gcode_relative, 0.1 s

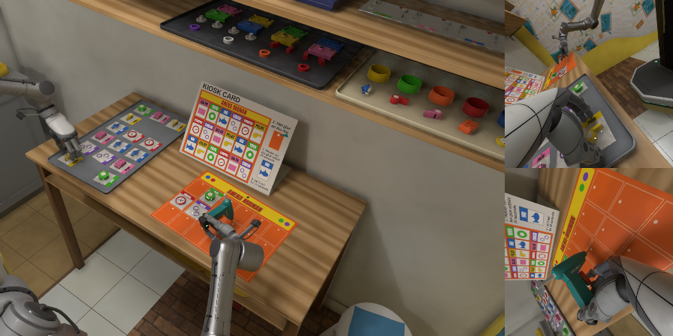R 653 -138 92, -1 100 4, 44 4 -89, 45, tips 14 25 137, 29 108 136, 8 64 129, -15 64 127. L 512 505 34, 0 0 -100, -20 98 0, 54, tips 13 -16 134, 26 -86 136, 7 -86 135, -11 -43 71. Base. Camera 93 -716 1063, 58 45 -68, 68 -73 9

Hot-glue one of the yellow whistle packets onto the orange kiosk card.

T1 G91 G1 X-0.7 Y-0.3 Z-1.3 A0.0 B0.2 C0.0 S30.5
T2 G91 G1 X-0.5 Y-0.4 Z-1.3
